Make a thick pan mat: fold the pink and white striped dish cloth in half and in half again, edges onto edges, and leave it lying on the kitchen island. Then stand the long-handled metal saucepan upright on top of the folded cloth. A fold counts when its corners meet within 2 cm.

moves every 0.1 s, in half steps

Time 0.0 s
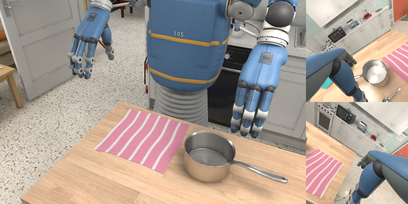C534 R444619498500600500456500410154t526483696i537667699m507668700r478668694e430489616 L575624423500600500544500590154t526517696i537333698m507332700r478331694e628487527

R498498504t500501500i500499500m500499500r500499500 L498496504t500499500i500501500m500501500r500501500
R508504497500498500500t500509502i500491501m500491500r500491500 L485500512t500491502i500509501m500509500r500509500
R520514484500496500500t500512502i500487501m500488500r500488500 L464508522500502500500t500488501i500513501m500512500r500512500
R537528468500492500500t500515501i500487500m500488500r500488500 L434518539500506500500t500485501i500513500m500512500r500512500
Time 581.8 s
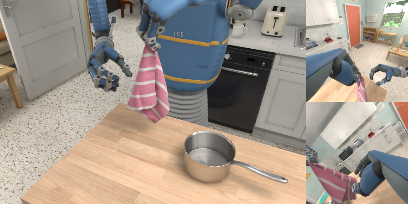C534 R469623480571528435433500426042t526541698i537609699m507609700r478610694e434509581 L499569450480589541589500545000t526433698i536413702m508419699r478419694e619496513

R524500483493498491500 L489498493502542502500
R524500483493498491500 L489498495502542502500
R524500483493498491500 L487498495500544502500
R524498483493498491500 L488498497500544502500
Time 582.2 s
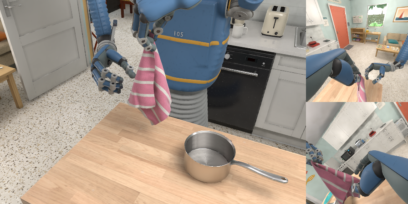C534 R473623476573522435433501425042t526541698i537609699m507609700r478610694e432513578 L498569448489589545597500523000t526433698i536413702m508419699r478419694e611506503

R525500485493498493500 L488498497500544500500
R525500485491498493500 L488498497502544500500
R523500486491498493500 L488498499502542500500
R519500486493498493500 L488500501502536500500
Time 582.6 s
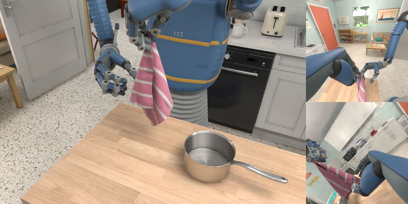C534 R477623474574517435434500425042t526541698i537609699m507609700r478610694e431518575 L497569447498589546600500502000t526433698i536413702m508419699r478419694e597517496

R515500490 L492500505502530498500
R512498497498500496500
L499498510502510498500
hold
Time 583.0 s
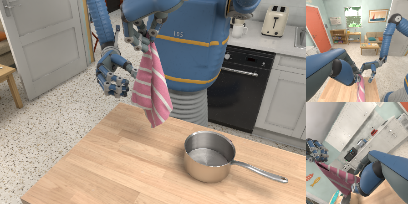C534 R479623472575514435434501425042t526541698i537609699m507609700r478610694e431520573 L496569447505589546599500489000t526433698i536413702m508419699r478419694e586526493

hold
R500498502
hold
hold
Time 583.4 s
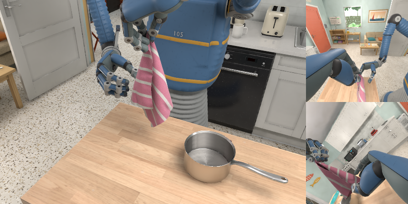C534 R479623472575514435434501425042t526541698i537609699m507609700r478610694e431520573 L496569447505588547599500489000t526433698i536413702m508419699r478419694e585527493

hold
R498498502
hold
hold
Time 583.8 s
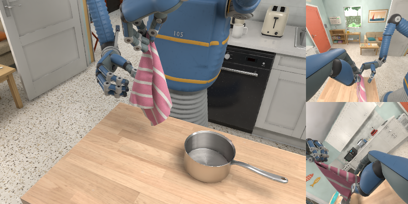C534 R478623472575514435434501425042t526541698i537609699m507609700r478610694e431521573 L496569447505588547599500489000t526433698i536413702m508419699r478419694e585527493

hold
R500496502
hold
hold
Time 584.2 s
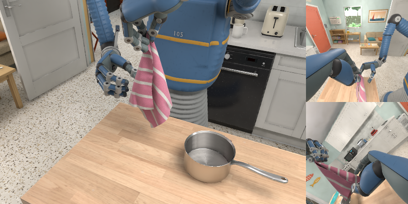C534 R478623472575514435434501425042t526541698i537609699m507609700r478610694e431521573 L496569447505588547599500489000t526433698i536413702m508419699r478419694e585527493

hold
hold
hold
hold
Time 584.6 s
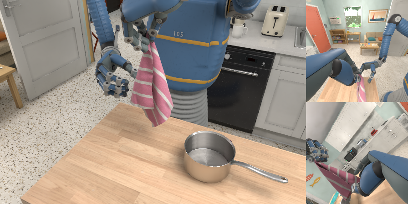C534 R478623472575514435434501425042t526541698i537609699m507609700r478610694e431520573 L496569447505588547599500489000t526433698i536413702m508419699r478419694e585527493

hold
hold
hold
hold
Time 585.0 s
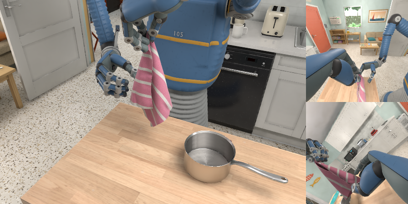C534 R478623472575514435434501425042t526541698i537609699m507609700r478610694e431520573 L496569447505588547599500489000t526433698i536413702m508419699r478419694e585527493

hold
hold
hold
hold
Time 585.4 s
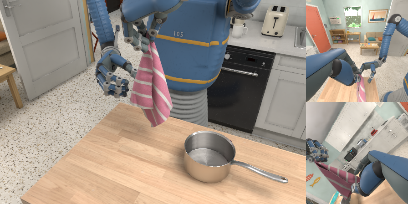C534 R478623472575514435434501425042t526541698i537609699m507609700r478610694e431520573 L496569447505588547599500489000t526433698i536413702m508419699r478419694e585527493

hold
hold
hold
hold
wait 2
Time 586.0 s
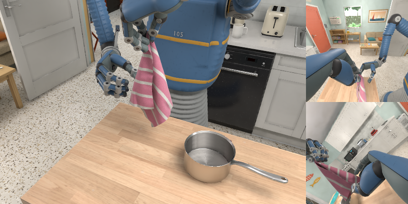C534 R478623472575514435434501425042t526541698i537609699m507609700r478610694e431520573 L496569447505588547599500489000t526433698i536413702m508419699r478419694e585527493

hold
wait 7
L503500510
hold
hold
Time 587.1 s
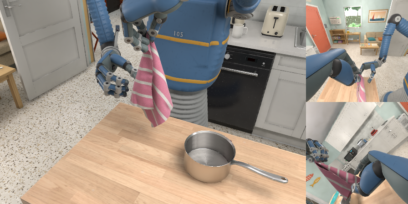C534 R478623472575514435434501425042t526541698i537609699m507609700r478610694e431520573 L496569447505588547599500489000t526433698i536413702m508419699r478419694e585527493

L505498508
hold
hold
hold
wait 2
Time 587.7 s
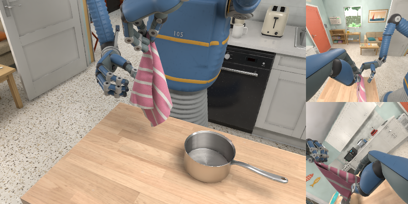C534 R478623472575514435434501425042t526541698i537609699m507609700r478610694e431520573 L496569447505588547599500489000t526433698i536413702m508419699r478419694e586526493

hold
hold
hold
hold
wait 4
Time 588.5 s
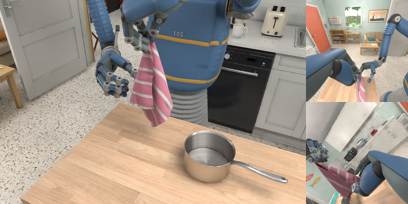C534 R478623472575514435434501425042t526541698i537609699m507609700r478610694e431520573 L496569447505588547599500489000t526433698i536413702m508419699r478419694e585526493

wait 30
R502498504m500499500r500499500
R509498507t500504500i500496500m500495500r500495500
R518500514
R528502521i500496500m500495500r500495500e514510484
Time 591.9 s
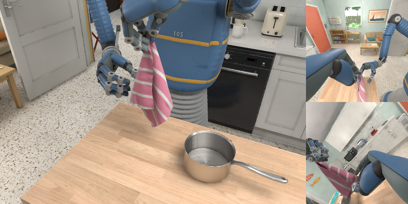C534 R479624473575514435434500425035t527544698i537605700m507604700r478605694e431521573 L496569447505588547599500489000t526433698i536413702m508419699r478419694e585526493

R537504524498500500500t500503500i500496500
R544504516t500503500
R546504499t500499500i500501500
R538504482t500504499i500498499m500498499
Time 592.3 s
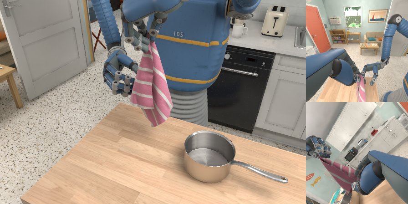C534 R486625475574514435434500425031t527546698i537603699m507602700r478603694e434521570 L496569447505588547599500489000t526433698i536413702m508419699r478419694e585527493

R525502469t500502500i500499500m500499500
R506500461t500504500i500497500m500499500
R492496459t501510498i500495499m500497499r500494500
R484496465t500499500i500501500m500501500r500499500
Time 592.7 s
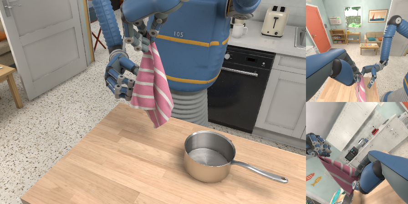C534 R487625468575513435434500424020t527553696i537599699m507599699r478600694e436523568 L496570447505588547599500489000t526433698i536413702m508419699r478419694e585527493

R483496474t499497501i500502501r500501500
hold
R493498495
R498498500
